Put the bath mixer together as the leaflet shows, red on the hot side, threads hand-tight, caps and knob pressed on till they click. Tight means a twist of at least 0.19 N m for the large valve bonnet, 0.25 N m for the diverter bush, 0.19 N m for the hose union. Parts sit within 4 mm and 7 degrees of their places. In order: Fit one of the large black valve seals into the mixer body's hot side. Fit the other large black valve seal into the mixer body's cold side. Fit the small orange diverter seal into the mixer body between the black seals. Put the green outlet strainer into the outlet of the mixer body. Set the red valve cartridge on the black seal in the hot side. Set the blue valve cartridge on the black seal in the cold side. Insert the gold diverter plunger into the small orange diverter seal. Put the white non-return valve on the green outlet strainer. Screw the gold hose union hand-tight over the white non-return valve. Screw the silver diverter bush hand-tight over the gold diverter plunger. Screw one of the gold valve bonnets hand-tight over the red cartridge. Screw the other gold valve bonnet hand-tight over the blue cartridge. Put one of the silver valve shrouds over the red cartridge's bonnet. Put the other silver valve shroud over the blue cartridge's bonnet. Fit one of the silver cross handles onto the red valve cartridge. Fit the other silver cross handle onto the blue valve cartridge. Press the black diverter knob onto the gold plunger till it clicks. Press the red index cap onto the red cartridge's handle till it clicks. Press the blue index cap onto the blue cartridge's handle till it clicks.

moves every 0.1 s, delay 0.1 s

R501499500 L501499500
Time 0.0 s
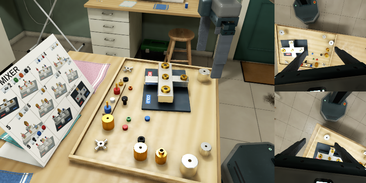C539 R583610497500600500504500400128e598579572 L547587388500600500504500400128e603547330

B502500496
B505499485
B511498470
B516497456
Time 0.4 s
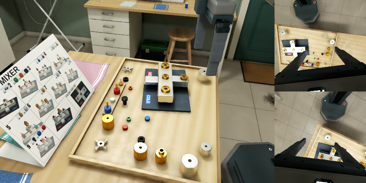C539 R583609505500600500498500400128e601579577 L541587398500600500498500400128e595548335

B520496445
B523495436
B525495431
B525495429
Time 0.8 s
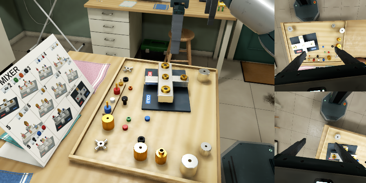C539 R585610527500600500481500402128e617579596 L525587429500600500481500402128e566548360

B524495431
B522495436
B520495444
B516497455
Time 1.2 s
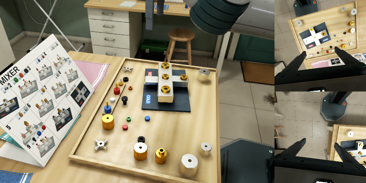C539 R594610553500600500461500408128e638579612 L514587470500600500461500408128e542547390

L502499498 B511498469
B505499484
R502498496
hold
